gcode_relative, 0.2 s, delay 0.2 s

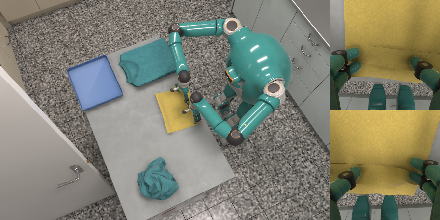R 436 -84 20, 0 0 -100, 0 -100 0, 73, tips 0 -46 146, 12 45 147, -12 45 146. L 434 66 20, 0 0 -100, 0 -100 0, 74, tips 0 46 146, 12 -45 147, -12 -44 147. Base. Camera 888 680 1794, -16 -37 -92, -91 41 -1

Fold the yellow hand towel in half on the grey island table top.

T1 G91 G1 X19.5 Y1.4 Z9.0 A0.0 B0.0 C0.0 S73.9
T2 G91 G1 X18.8 Y-0.2 Z9.2 A0.0 B0.0 C0.0 S73.9
